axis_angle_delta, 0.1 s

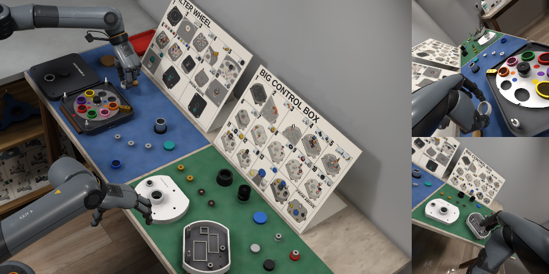R 465 -317 1073, 0 0 -100, 100 0 0, 96, tips 17 -13 122, 29 106 123, 6 107 125, -18 107 121. L 650 337 913, 0 0 -100, -36 93 0, 15, tips 16 -24 123, 25 -66 125, 6 -44 64, -13 -42 57. Base. Camera 291 -1117 2180, 30 64 -71, 93 -35 8

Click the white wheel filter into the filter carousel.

right position: 0.0 0.0 0.0
left position: -0.9 -0.2 2.8; rotation: -0.83 0.48 -0.29 0.1; gripper: 0.1; thumb: 0.2 -0.8 -0.1; index: -0.1 0.8 -0.2; middle: 0.0 0.0 -0.1; ring: 0.0 0.0 0.0
